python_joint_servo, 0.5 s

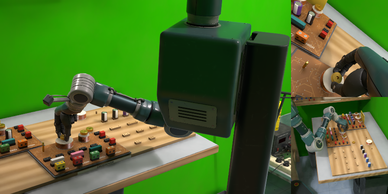R joints 16 25 -24 110 -3 -94 60, 523 -199 60, 1 1 -100, 81 -59 0, 17, tips 15 29 124, 24 61 126, 6 61 125, -10 43 55, -22 42 51. Torso joints 786. Base. Camera -150 931 705, 31 -88 -36, -94 -35 4
arm.servo_j([0.275, 0.429, -0.415, 1.916, -0.054, -1.649, 1.044])
arm.gripper.move(0.017)
arm.move_thumb(0.015, 0.029, 0.124)
arm.move_index(0.024, 0.061, 0.126)
arm.move_middle(0.006, 0.061, 0.125)
arm.move_ring(-0.010, 0.043, 0.055)
arm.move_little(-0.022, 0.042, 0.051)
torso.move(0.786)
base.move(0.000, 0.000, 0.000)

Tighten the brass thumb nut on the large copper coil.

arm.servo_j([0.344, 0.259, -0.406, 1.794, -0.294, -1.901, 1.306])
arm.gripper.move(0.002)
arm.move_thumb(0.018, 0.047, 0.119)
arm.move_index(0.022, 0.049, 0.122)
arm.move_middle(0.006, 0.053, 0.121)
arm.move_ring(-0.010, 0.043, 0.056)
arm.move_little(-0.021, 0.042, 0.051)
